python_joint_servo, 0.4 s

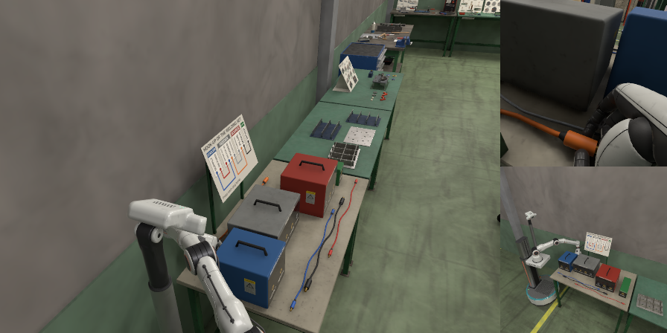R joints -48 70 46 -72 99 130, 686 410 7, 44 0 -90, -1 -100 -1, 6, tips 24 47 154, 25 85 156, 9 64 90, -14 60 80, -31 59 72. Torso joints 559. Base. Camera -517 -229 1318, 80 29 -52, 32 -95 -3
arm.servo_j([-0.831, 1.230, 0.798, -1.261, 1.731, 2.266])
arm.gripper.move(0.006)
arm.move_thumb(0.024, 0.047, 0.154)
arm.move_index(0.025, 0.085, 0.156)
arm.move_middle(0.009, 0.064, 0.090)
arm.move_ring(-0.014, 0.060, 0.080)
arm.move_little(-0.031, 0.059, 0.072)
torso.move(0.559)
base.move(0.000, 0.000, 0.000)

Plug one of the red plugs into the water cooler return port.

arm.servo_j([-0.863, 1.105, 1.000, -1.190, 1.635, 2.372])
arm.gripper.move(0.000)
arm.move_thumb(0.027, 0.066, 0.144)
arm.move_index(0.029, 0.065, 0.146)
arm.move_middle(0.009, 0.064, 0.089)
arm.move_ring(-0.015, 0.061, 0.079)
arm.move_little(-0.030, 0.059, 0.072)
